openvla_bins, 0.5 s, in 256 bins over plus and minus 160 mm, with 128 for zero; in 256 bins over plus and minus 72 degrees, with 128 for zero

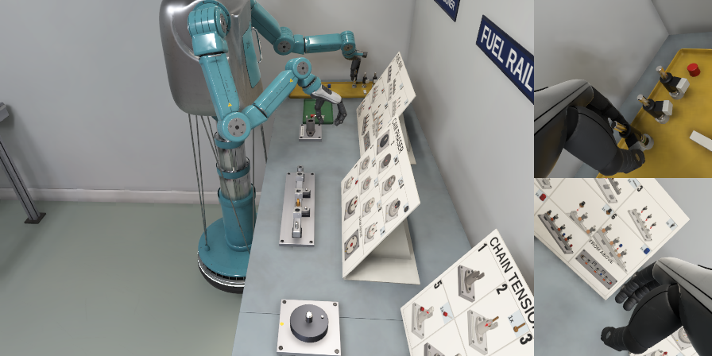R 216 -199 1420, 6 81 59, 99 1 -11, 37, tips 15 21 124, 21 73 125, 4 73 125. L 421 -493 1970, 6 81 58, -44 54 -71, 20, tips 15 -21 124, 15 -68 125, 6 -44 72. Base. Camera 1704, -6 -81 -58

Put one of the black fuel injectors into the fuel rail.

128 128 128 128 128 128 98 128 128 128 128 128 128 128 128 128 113 99 79 128 145 140 13 128 126 128 128 129 128 128 128 125 128 128 128
